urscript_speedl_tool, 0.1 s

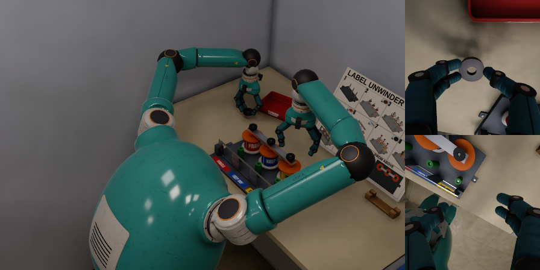R 268 1018 1207, 0 100 1, 94 1 -34, 75, tips 0 -47 145, 12 45 147, -12 45 147. L 158 1204 1657, 0 100 1, 77 1 -64, 33, tips 0 25 145, 12 -25 146, -12 -25 146. Base. Camera 2104, -1 63 78, 100 2 0

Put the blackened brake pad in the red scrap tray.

speedl(in_tool([0.000, 0.000, 0.000, 0.00, 0.00, 0.00]), a=5) # right
rq_move(103) # right
set_thumb([0.000, 0.000, 0.000]) # right
set_index([0.000, 0.000, 0.000]) # right
set_middle([0.000, 0.000, 0.000]) # right
speedl(in_tool([0.146, 0.091, -0.061, -0.11, 0.43, 0.00]), a=5) # left
rq_move(217) # left
set_thumb([0.000, 0.000, 0.000]) # left
set_index([0.000, 0.000, 0.000]) # left
set_middle([0.000, 0.000, 0.000]) # left
set_base([0.000, 0.000, 0.00])
